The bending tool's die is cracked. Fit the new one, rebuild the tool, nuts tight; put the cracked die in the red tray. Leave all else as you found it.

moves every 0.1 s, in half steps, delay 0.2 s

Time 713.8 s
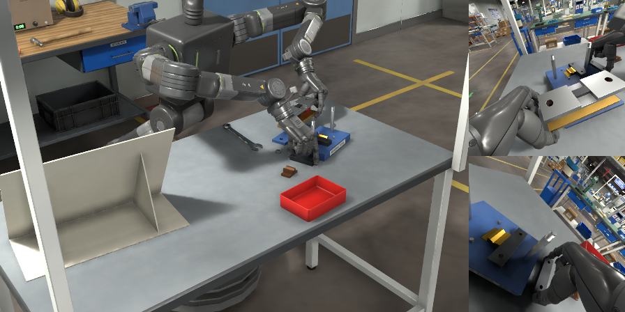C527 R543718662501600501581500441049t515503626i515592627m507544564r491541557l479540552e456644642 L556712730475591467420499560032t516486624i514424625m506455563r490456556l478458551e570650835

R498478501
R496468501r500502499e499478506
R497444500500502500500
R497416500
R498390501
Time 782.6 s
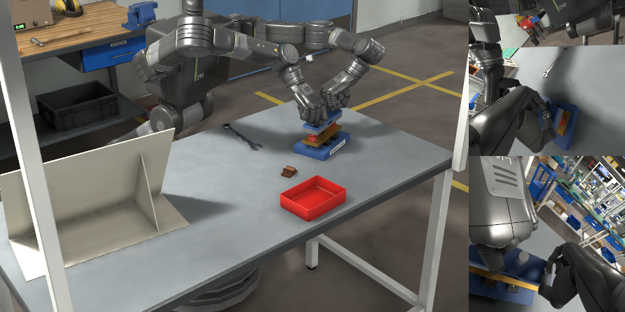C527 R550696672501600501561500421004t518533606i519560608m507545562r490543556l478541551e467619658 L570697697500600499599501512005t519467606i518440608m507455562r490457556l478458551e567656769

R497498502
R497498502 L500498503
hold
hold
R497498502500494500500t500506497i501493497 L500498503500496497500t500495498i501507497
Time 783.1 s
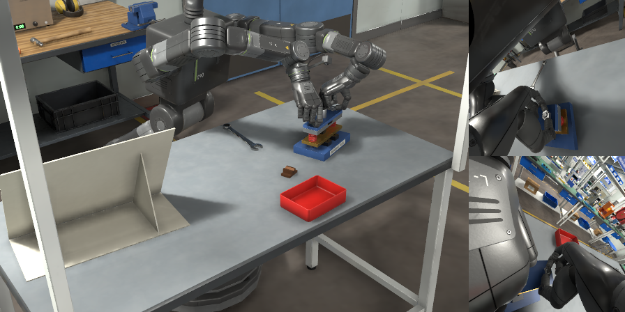C527 R550697673501600500533500405004t518533606i518560608m507545562r490543556l478541551e476622663 L570697697499600500598501481005t519467606i519440608m507455562r490457556l478458551e557653754

R497498502500490500500t500502499i500497499 L500498503499492498500t500498499i500503499
R498498501500486500500t500499500i500501500 L500498503500488500500t500501500i500499500
R498498501500478500500 L500498503500480500500
R499498498502444499500t500498501i500501500 L501500502500446497500t500502501i500499500
R499498498502410499500t500497501i500502500e435514444 L502500503500410497500t500503501i500498500e565506606
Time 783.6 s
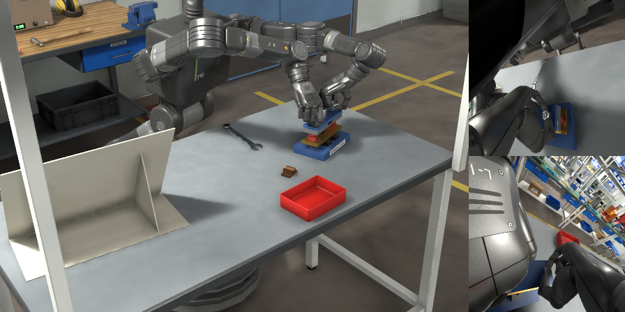C527 R550697673500600500539500408005t518532606i518561608m507545562r490543556l478541551e475622663 L570697697499600500599501487006t519468606i519439608m507455562r490457556l478458551e558653756

R500498500500392500500t499495500i499505500m500500501r500500501l500500501 L502498503500392500500t500505501i499495500m500500501r500500501l500500501
R500498500500390500500t499495500i499505500m500499505r500498504l500499503e429530443 L500498503498390501500i499495500m500501505r500500503l500500503e551498624
R500498500502400499500t499498500i499504500m500499506r500499503l501497504 L500500503497398502500t499502499i498496500m500502507r500503505l500501503
R500498500500410497500m500500506r500498506l501498505 L498498504498410501500i498497500m500502508r500502506l501502505
R503498500500418497500i500502500m500500506 L500498503498418501500t499500499m500500506r500500504l500501503e512474569
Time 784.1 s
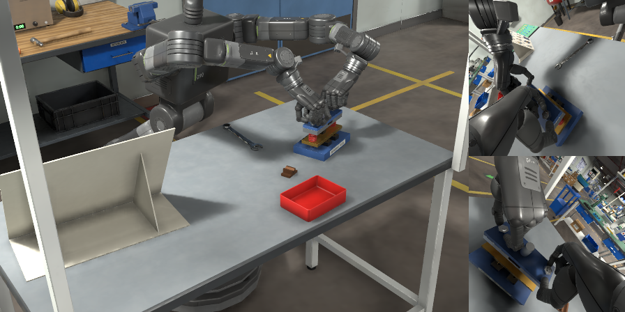C527 R550697672499600500593501463013t518526607i517566607m507544566r490542558l478541553e461625651 L571697697501600501579499561013t518473607i518434608m507456566r490458558l478459553e571654780

R502498499502422499500m500500505r500499505l500500504 L498498501497422500500r500500505l500501504e504456555
R502498499502422499500i500500501r500500503 L498498501499424498500i500501500m500499502l500501503
R500498500500422500500t500501499i499500500m500500502l500500502 L498498504500422500500r500500502l500500502e493440530
R498498501500420500500t500504499i500497499m499500500l500501500 L498498504500422500500r500500501l501500501
R500498503500420500500t501505498i501496498m500500497r500500497l501500497 L498498504500420500500t500500501
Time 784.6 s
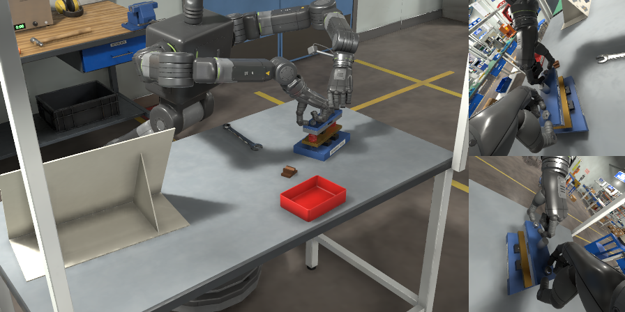C527 R552696672499600501595501532014t517527607i517568608m507544573r491540565l479539559e455637643 L571697698500600500521500598014t517473606i517432607m507456573r490460566l478461559e574646797

R501498502500420497500t500504499l501500497 L498498504500420500500i500501501
R501498502499416498500t500497501i500501501m500500502r500500502l500500501 L498500504500416500500e492478479
R500498503500412500500r500500502l500500502 L498500504500412500500
R502500506498404501500r499500502e587516555 L498500501500404500500e497510450
R501500504498394501500l500500501 L497498502500394500500
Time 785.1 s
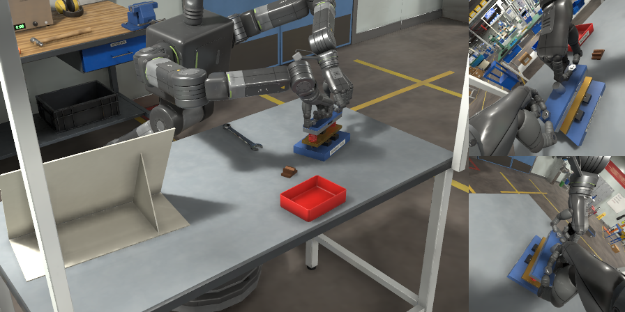C527 R552696672499600500551500586010t518529606i518566607m506544573r491540565l479539558e463651644 L571697698500600501452499588013t517473607i517434607m507456574r490460566l479461560e570632798

R501498504498390501500r500500501 L497498502500390500500i499499501
R498500504498390501500 L497498502502390499500e468486404
R496498505498408501500e594488612 L496498501502408499500i499498500
R497498502498448501500 L494498502502446499500
Li500499500
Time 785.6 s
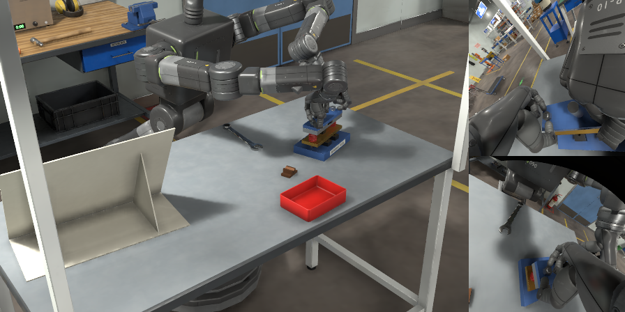C527 R553697673500600500464500593013t518527606i518567607m506544574r490540566l479539559e488654663 L571697699500600500402500517013t517473607i517434608m507456574r490460566l479461560e566631781

R496498501496498501500 L497498502500496500500
Li500501500
hold
hold
hold
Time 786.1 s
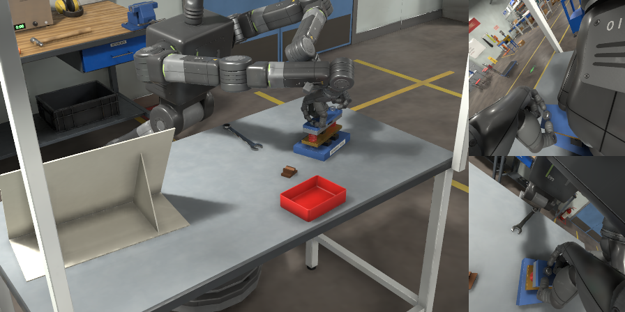C527 R553697673499600499451500587013t518527607i518567608m506544574r490540566l479539559e494652672 L571697699500600500400500502013t517473607i517433608m507456574r490460566l479461560e564631775

Rt500505500i500496500 L497498500t500495500i500505500
R496498501i500495500 L497498500501500502500i501505500
Ri500495500 L497498500i501505500
R496498501500506500500t500502500i501495500 L497498500500508500500i500505500
R497498500500544500500i500499500 L499498498500544500500t500501499i500503499
R496498498499584498500t500499499i500498499e419500403 L500498500500584500500t501495496i501508496m500500498r500500498l500500498e527506570
R495498496500610497500t500506496i501492496m500500497r500500498l500500498 L499500498500610500500t502488493i503512492m500500497r500500497
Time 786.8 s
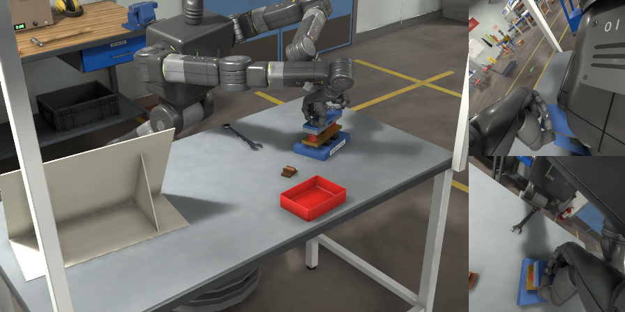C527 R553696673499600499452501588006t518532607i518562608m506544574r490540566l479539559e494652671 L570697699500600500400500503006t517468607i518439608m507456574r490460566l479461560e564631775

R496498498502616499500t501511493i502487493r500500497e388492404 L499498498500614500500t501487494m500500497r500500497l501500497
R497496500503610498500t502512493i503486492m500500497r500500497l501500497 L499496498498608501500t501488495i502513494m500500497r500500497e523522573
R497496500503598498500t502513494i503486493m500500497r500500497 L499496498497596500500i501512495m500500497r500500497l501500498
R496494498502592496500t501512495i502488495m500500497r500500497l501501498 L499496498497590500500t502490495m500500497r500500497l500500498
R494494499500586497500t502511496m500500497r500500497l500501498e438454477 L499498498498586501500t501491496i502510495m500500497r500500497l500500498e512538523
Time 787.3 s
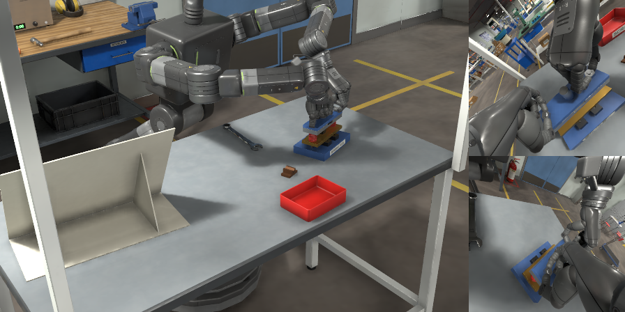C527 R553697672498600499534502594003t517533605i518560606m506544571r490540563l479539557e471650648 L571698698499600501437499577003t517467605i519441607m507456570r490460563l479461556e571635794

R494496499500584497500t503510496i499489495m500500497r500500497l500500498 L499498498500584500500t501492496m500500497l500500498
R494496499500582497500t502508496m500500497r500501497l500500498e465426504 L497496500499582498500t501494498i501508497m500500497r500499497l500499498e512566493
R494496499502580499500t501507497i501492496m500500497l500501498 L498498501499578498500i501507497m500500497l500499498
R494496499500576500500t501506497i501492496m500500497r499501498l500501498 L498498501498576501500t501494497i501506497m500499498
R494496499500574500500t501506497i501493496m500501498e508414541 L498500501500576500500t500495498r499499499l500499499
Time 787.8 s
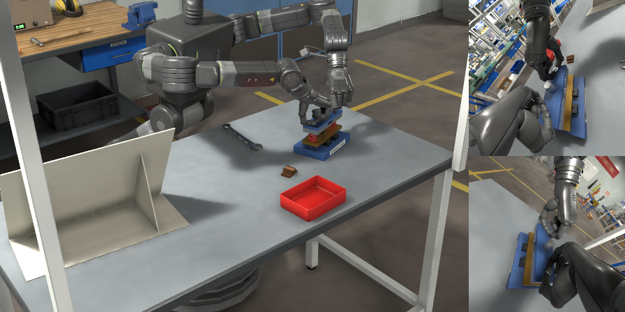C527 R552697672499600500589500545001t518534606i518559607m506544566r491540559l479540554e456638643 L571697697500600501506499600003t518467606i519442608m507456565r490460558l479460553e574645799

R494498499499574498500t501505498i501493497m500501498r500501499l500501499e519432541 L497500500500576500500t500496498i501506497
R494498499499576498500l500501499e522470526 L496500501500576500500r500499499l500499499
R494498499500578500500r500502499e528500514 L497500500500576500500r500498499
R494498499498592501500i502491496 L497500500499590498500i501507497
R494498499498604501500 L497498500499604498500t500495498i501508497
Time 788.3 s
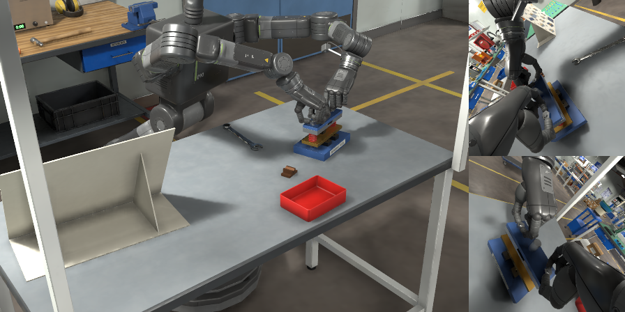C527 R551696672500600501598500482004t517534606i518561608m506545563r490542557l478542551e457621651 L571697697499600500566500575005t518467607i519440609m507455563r490458556l479459551e573655788

R496498501497606500500 L496498501502604499500i501508496
R494498502497598500500 L496500501502596499500
R494496502497580500500e559518535 L496500501500580497500e429476396
R496496501498546501500 L497498502500548497500
R496498501 Lt499494497
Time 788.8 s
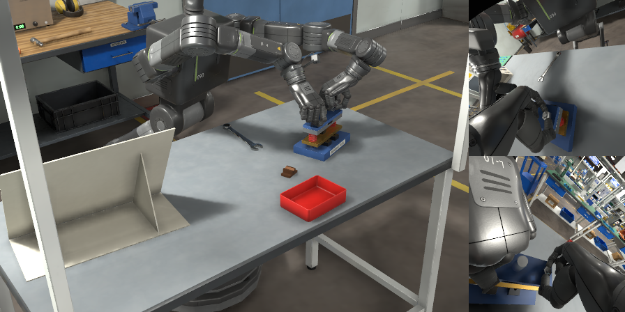C527 R551696673501600501552500415004t518533607i519560608m506545563r490543556l478542551e471619661 L570697697499600500600501502005t518467606i518440608m507455563r490457556l478458551e562656762

R497498502500502500500 Lt499493497i501508496
hold
Ri500493496 Lt500494498i501508497
R496498501500496500500t500503499i500497499 L498498501502496499500t500497499i501504499
R496498501498492501500t500499500i501500500 L498498501502492499500t500501500i500500499
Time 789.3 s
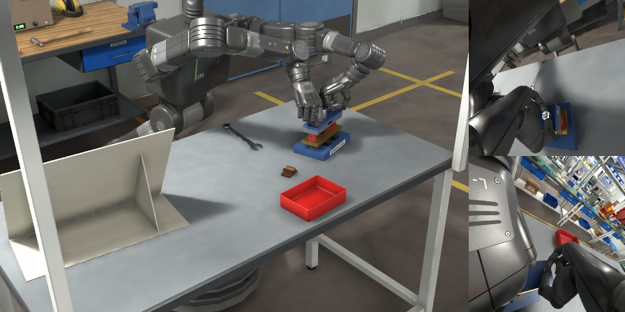C527 R550696673501600500533500406004t518533607i519560608m506545563r490543556l478542551e476622663 L570697697499600500598501481005t518467606i518441608m507455563r490457556l478458551e557653754

R496498501498488501500i501501500 L498498501499490498500i500499500
R497498500500484500500t500498500i500501499 L498498501499486498500t500502500i500499500
R500498500500456500500t500497500i500502500 L500500500499458498500t500503500i500498500
R499498498500420500500t500496501i500503500 L500500500502420499500t500504501i500496499e557504592
R499498498500396500500t499497500i499505500m500499505r500498504l501498502 L502498503500394500500t500504500i499494500m500501505r500502503l500500503
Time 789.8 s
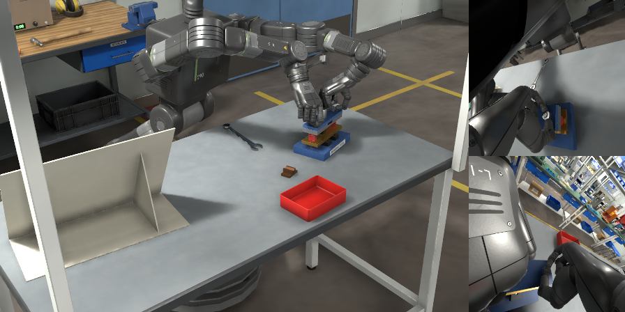C527 R550696673501600500539500408007t518531607i519562609m506545563r490543556l478542551e474622662 L570697697500600500599500487007t518469607i518439608m507455563r490457556l478458551e558653757

R500498500500390500500i499505499m500499506r500499503l500498505e426528438 L501496504500388500500t500502500i499494500m500500506r500501503l500501503e558496629
R500498500502396499500m500500506r500498506l501498505 L501496504498396501500t499501499i499497500m500500506r500502506l501502506
R501496502502408499500i499501500m500500506r500500504l500499502 L500496503498408501500m499500505r500501504l500501503
R502496499502416499500m500500505r500500504l500500502e469540468 L500496503497414500500t500499500i500501500m499501505r500500502l500500503e515476576
R502496499500420497500i500499500m500500504r500499504l500500503 L498498501497418500500r500501504l500501503e506456561
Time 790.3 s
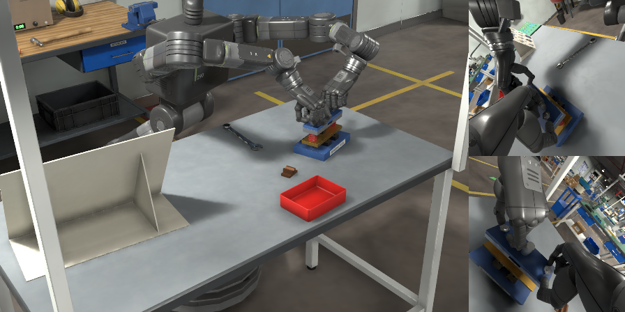C527 R550697672499600500594501465013t518527607i518568607m506544568r490541560l479539555e459627649 L571697697501600501578499563015t518473607i517432607m507455569r490458560l478460555e572653783

R502498499500420497500i500499500m500500502e494566475 L498500501500420500500r500501503
R502500499502420499500 L498498501500420500500r500501503l500500501e492438533
R500500500500420500500l500500501 L498498504500422500500l500500501
R500496503500420500500 L498496504499422498500
R499498506500422500500 L496498505500424500500
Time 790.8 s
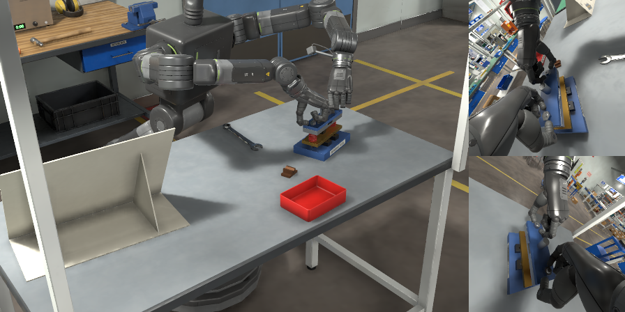C527 R551697672499600501594501535013t517527607i517567608m506544574r490540566l479539559e455640642 L571697697500600501517499599012t518472607i517433607m506457574r490460565l478461559e573642798

R500498503500420500500 L497498502500420500500e484458482
R501498502500416500500 L497500502500416500500e495494474
R501500502500412500500 L498498501500412500500e497510457
R501500504499402498500 L500498503500402500500
R498498504499392498500 L500496503500390500500
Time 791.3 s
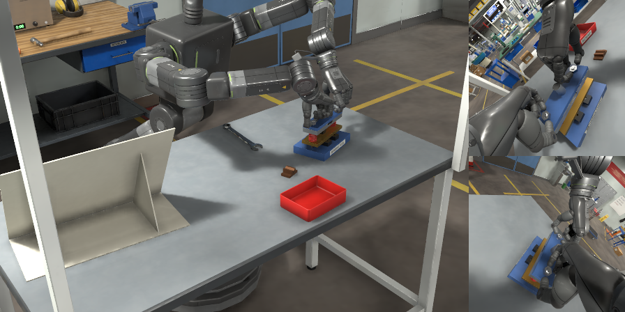C527 R552696672499600500549500587013t517527607i517567608m506544574r490540566l478539559e466652646 L571697698500600501450499587013t518472607i517433607m506456574r490460566l478461560e569630796

R498498504498390501500e611494607 L497496502500388497500e465480406
R498498504498398501500 L494496502502396499500
R498496504497432500500 L494496502502432499500
L494498502503470500500
R494498499496494501500
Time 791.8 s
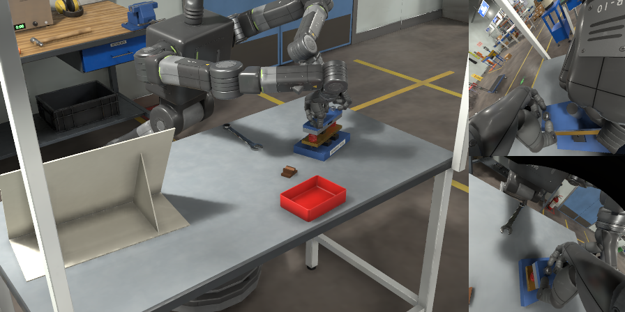C527 R553697673500600501463499593013t518527607i517567608m506544574r490540566l478539559e491653666 L571697699500600500401500515013t518472607i517433607m506456574r490460566l478461560e564628778

R496498501
L497500500500500500500
hold
L498498501
Rt500505500i501495500 Lt500496500i501505500
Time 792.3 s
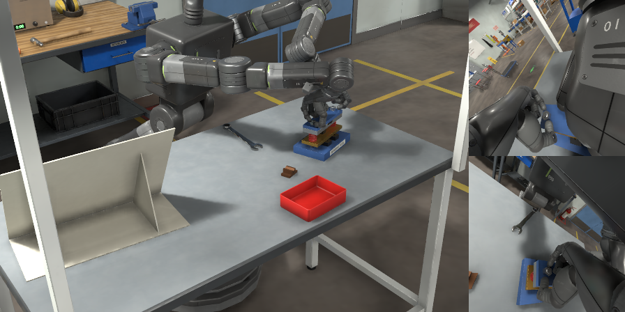C527 R553696673500600499451500587013t518527607i517567608m506544574r490540566l478539559e494653671 L570697699500600501400500502013t518472607i517433607m506456574r490460566l478461560e562628774

L500496503
Ri501495500 Lt500496500i501505500
R497498502i500499500 L500498503i500505500
R498498501500518500500 L500498503500518500500t500501499i500501499
R497498500500556500500t500499499i500497499e450496437 L501498502500556500500t500496497i501505497m500500499r500499498l501500498e518500547
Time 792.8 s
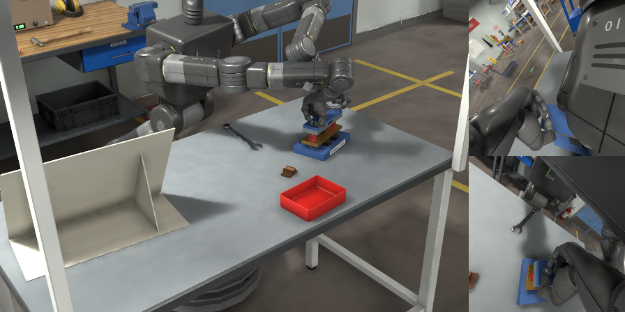C527 R553696673499600499451500587006t518532607i518563608m506544574r490540566l478539559e494653671 L571697699500600501400500502007t518469607i518438608m506456574r490460566l478461560e562628774

R496498498500588500500t500505496i501491496m500500498r500501498l501500498 L500498500498588501500t501489494i502510494m500500497r500500497
R493498498500608500500t501511494i502486493m500500497r500500497e393494395 L500498500498608501500t501486493i502512493r500500497l501500497e535516589
R496498498502614499500t502513494i503485492m500500497r500500497l501500497 L500498500498614501500t501487494m500500497r500500497
R496496498502606499500t502513494i503486493m500500497r500500497 L500496500499606498500t501486494i503513494m500500497r500500497l501500497
R494498499500596497500m500500497r500500497l501500498e414478449 L497496500497596500500t501487494m500500497r500500497e516524551
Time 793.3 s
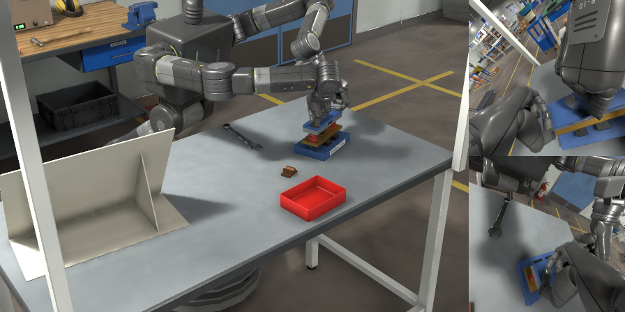C527 R553697673498600498501502600004t517533605i518560607m506544572r490540564l479539558e480652655 L571697699499600501415499552004t518467606i518440606m506456571r490460563l479461558e567630787

R494498499500588497500t501511495i501488494m500500497r500500497l500500498 L497498500498588501500t500488494i501512494m501500497r500500497l500500498
R493498500500584497500t502510495i498489494m500500497r500500497l500500498e440450480 L497498500498582501500t501489494i498512494m501500497r500499497l500500498
R494496499500582497500t503508496i498491495m500500497r500500497l500500498 L497498500500580500500t502490495i499511494m500500497l500499498e519572508
R496496498500580497500t502507497i500492497m500500497r500501497l500501498 L500498500497578500500m500500497r500499498l500499498
R496496498500576497500t501506497i501492497m500500497l500501498e481428514 L500498500498576501500t502491496i502510495m500499498
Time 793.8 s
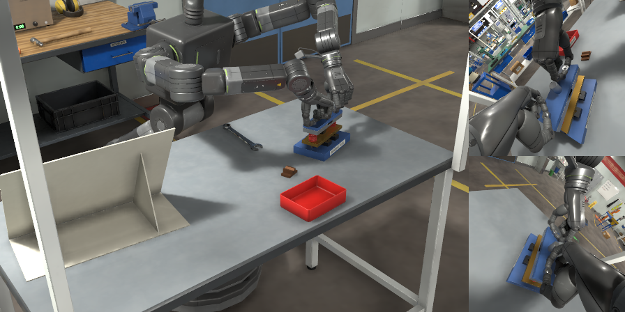C527 R552697672498600500575501567000t516535605i520557607m506544567r491540560l479539554e459645643 L571697698500600501481499598003t516466606i519441607m507456566r490460559l479461554e572637800

R496496498499576498500t501506498i501493497m500501498r499501499 L500498500500576500500t502492496i501509495r499499499l500499499
R494498499500576500500t501504498i501493497m500501498r499501499l500501499 L497498500500576500500t501493497i501509496m500499499
R494498499500576500500i501493497e518444534 L498498501498576501500t501494497r500498499l500499499
R494498499498576501500t500504498i501493497r500502499l500501499e524478522 L498498501498576501500l500499499
R494500499498580501500t500503498e532504513 L497498500499580498500i501508495
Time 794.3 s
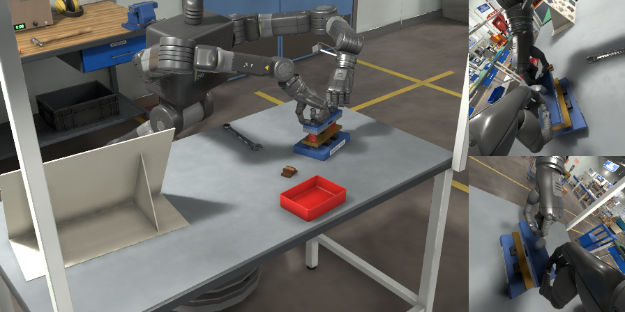C527 R551696672500600501600500506003t517534606i518560608m506545563r490541557l479540552e455626648 L571697697500600501546499589004t517467606i518440608m507455563r490458556l479459552e574651794

R494500499498594501500 L497498500500594497500t500494497
R493498500497608500500t500504498 L496498501502608499500i501508496
R494498502497612500500t500505498i502492496e579480565 L496498501500612500500
R494498502497608500500t500505497i502491495 L496498501500606500500i502509495e418482364
R494498502498572501500e554508539 L497496502502572499500
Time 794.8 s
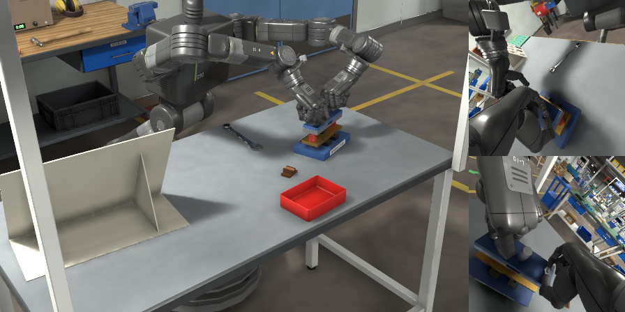C527 R551696673500600502576501435004t517533606i518560608m506545562r490543556l478541551e465622655 L570697697500600500595500531004t517467606i518439608m507455563r490457556l478458551e568655772

R494498502498532501500t500506497
L497496502500506497500i502510495
Ri501491495
Lt500493497
hold
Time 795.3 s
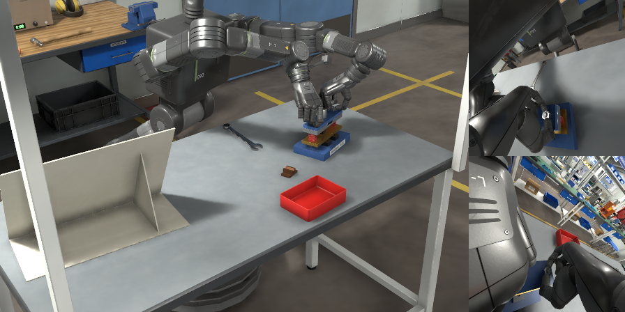C527 R551697673502600501533500406004t516533606i519560608m506545562r490543556l478541551e476622663 L570697697499600500598501481004t517467606i519440608m507455563r490457556l478458551e557653755

R494496502498498501500t500503499i501495498 L500496503502498499500t500496498i500505497
R494496502498494501500t500501500i500499500 L500496503502494499500t500499500i500501500
R494496502498490501500t500499500i500501500 L497496502500490497500t500501500i500499500
R496496501500486500500t500498500i500501499 L497496502500486497500t500502501i500499500
R497498500500468500500t500497501i500501499 L498498501502468499500t500503501i500498499
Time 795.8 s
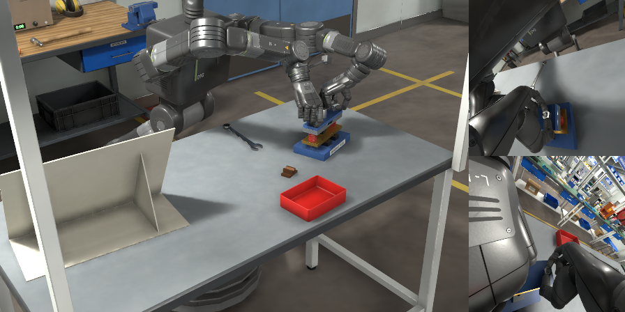C527 R551696673501600500534500406004t516533606i518561609m506545562r490543556l478541551e475622663 L570697697499600500598501482005t517467606i519439608m507455563r490457556l478458551e557653754

R499498498501430502500t500497500i500502500 L501500502500430500500t500503500i500498500
R499498498500400503500t500496500i499505500m500499504r500499502l500499502e431518442 L502498503500400500500t500505501i499496500m500501504r500501502l500501501e568504617
R499498498500386500500i499505499m500498507r500498506l500498505 L502496506500386500500t501503500m500502507r500502506l500502505
R500498500499390498500t501499500m500499508r500499505l500499504e432534446 L499496506498390501500i499497499m500502507r500501504l500501504e546490623
R502498499500402497500i500501500m500500506r500499503 L498496504497402500500m500500506r500503504l500501503
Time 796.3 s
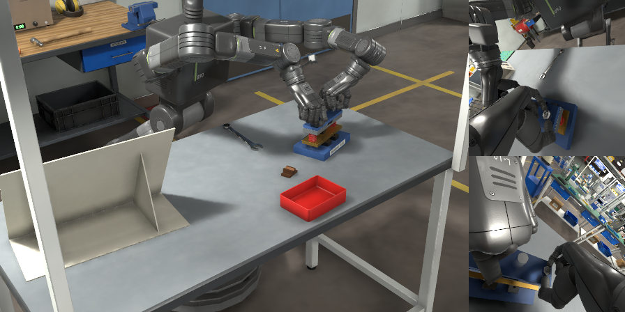C527 R550696672500600501571501430010t516529607i518564608m506544563r490543556l478541551e466623655 L571697697501600501597499526011t517471607i519435608m507455564r490457556l478459551e567654770

R502496499502414499500m500501504r500500502l500500502 L498496504497414500500i499500500m500499504r500502504l500500502
R502496499502418499500i500499501m500500503r500500502 L500498503497418500500m500499503e508464567
R502496499500420497500i500499500r500499504l501499504e490568473 L500500503498420501500r500499503l501501504
R502498499502422499500l501499503e503586478 L500498503498422501500l501501503e494438535
R500500500500422500500r500500502 L497498502500422500500
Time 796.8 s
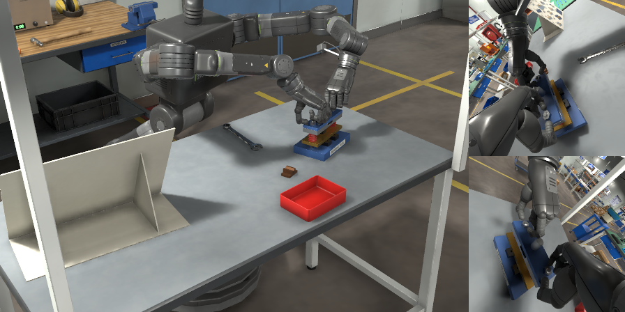C527 R551696672499600501600501506013t517528607i517568608m506544573r490541562l478540557e455633644 L571697698500600501545499589013t518473607i517433608m507456573r490461564l478460556e574649794

R498498501500422500500r500500501 L498496501500422500500
R500498503500422500500 L497496502500422500500
R500498503500420500500 L498498504500420500500e482454483
R500498503500416500500 L497498502500418500500e495492476
R501498504500414500500 L497498502500414500500e500512463
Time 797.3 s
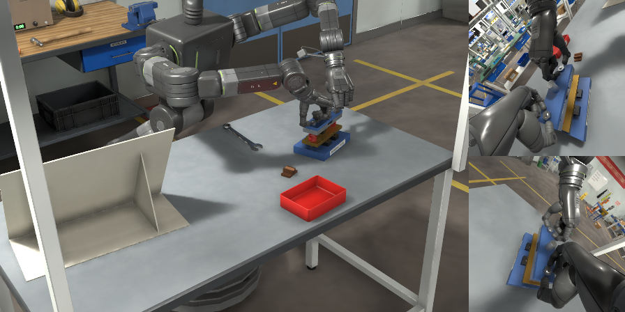C527 R552696672499600500574501567012t517528607i517567608m506543574r490540566l479539560e459650642 L571697698500600501479499598013t518473607i517433608m507456574r490460566l479461559e570632799

R502498506500404500500 L497498502500402500500
R501498504499394498500e606500581 L497498502499392498500
R499498506499388498500 L496496501500386497500
R496500505497392500500 L494496502502390499500
R496500505497424502500 L492500503501424502500
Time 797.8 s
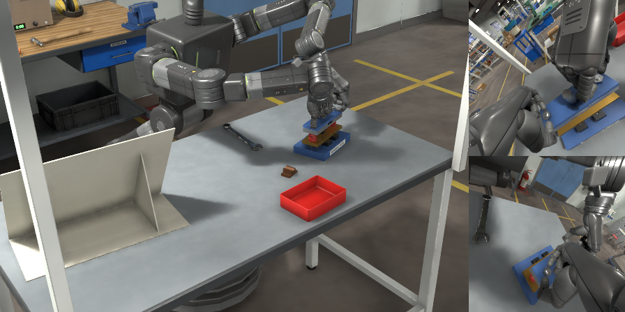C527 R553696672499600500502500600012t517528607i517567608m506543574r490540566l479539560e479655654 L571697699499600500415499553013t518473607i517434608m507456574r490460566l479461559e567629788

R497496502497466502500e540488553 L494500502500466500500
L497498502e492496486
R496496501
hold
hold
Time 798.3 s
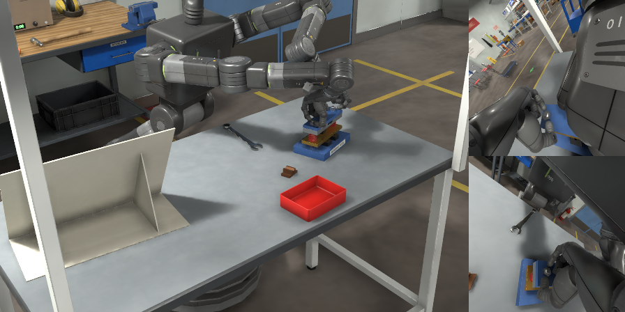C527 R553696673499600500451500587012t517528607i517567608m506543574r490540566l479539560e494652671 L570697699500600499400500502013t518473607i517433608m507456574r490460566l479461559e562628775

hold
R497500500t500501500i500498500 L500500500503500500500t500498500i500502500
Rt500505500i500495500 L500500500t500495500i501505500
Li501505500
R496500501500506500500i500495500 L498498501500506500500i501505500
